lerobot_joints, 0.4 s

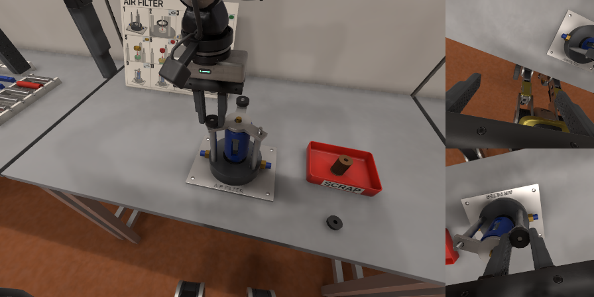R joints 115 4 -103 88 -65 80 85, 395 52 184, 0 0 -100, 11 99 0, 27. L joints -16 134 43 114 -44 89 -134, 331 229 314, 0 0 -100, 0 -100 0, 110. Torso joints 408. Base. Head 5 50. Camera 117 7 427, 64 6 -77, 9 -100 0
{"right_j1.pos": 114.9, "right_j2.pos": 4.4, "right_j3.pos": -103.4, "right_j4.pos": 88.5, "right_j5.pos": -64.7, "right_j6.pos": 80.2, "right_j7.pos": 85.2, "right_grip.pos": 25, "left_j1.pos": -15.7, "left_j2.pos": 133.6, "left_j3.pos": 42.6, "left_j4.pos": 114.2, "left_j5.pos": -44.1, "left_j6.pos": 88.6, "left_j7.pos": -133.7, "left_grip.pos": 100, "t1.pos": 408.0, "forward.pos": 0.0, "left.pos": 0.0, "turn_left.pos": 0.0, "pan.pos": 4.9, "tilt.pos": 50.0}

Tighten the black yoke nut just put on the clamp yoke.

{"right_j1.pos": 118.4, "right_j2.pos": 3.3, "right_j3.pos": -107.5, "right_j4.pos": 88.4, "right_j5.pos": -60.6, "right_j6.pos": 77.0, "right_j7.pos": 120.4, "right_grip.pos": 21, "left_j1.pos": -15.7, "left_j2.pos": 133.6, "left_j3.pos": 42.6, "left_j4.pos": 114.2, "left_j5.pos": -44.1, "left_j6.pos": 88.6, "left_j7.pos": -133.7, "left_grip.pos": 100, "t1.pos": 407.9, "forward.pos": 0.0, "left.pos": 0.0, "turn_left.pos": 0.0, "pan.pos": 4.9, "tilt.pos": 49.9}
